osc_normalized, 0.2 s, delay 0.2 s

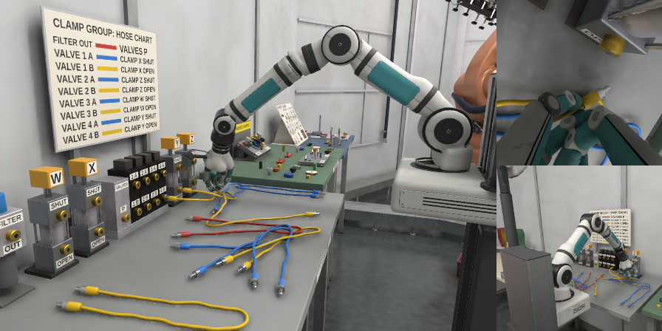R 750 36 37, 28 -21 -94, -35 -93 11, 14, tips 0 -10 147, -20 7 93, 16 21 146, -6 8 146, 12 4 124. Base. Camera 123 1132 393, 40 -89 -22, -91 -42 1

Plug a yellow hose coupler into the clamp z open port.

[0.001, 0.001, 0.017, 0.000, 0.000, 0.000, 1.00, 0.000, 0.000, 0.000, 0.000, 0.000, 0.000, 0.000, 0.000, 0.000, 0.000, 0.000, 0.000, 0.000, 0.000, 0.000, 0.000, 0.000, 0.000]
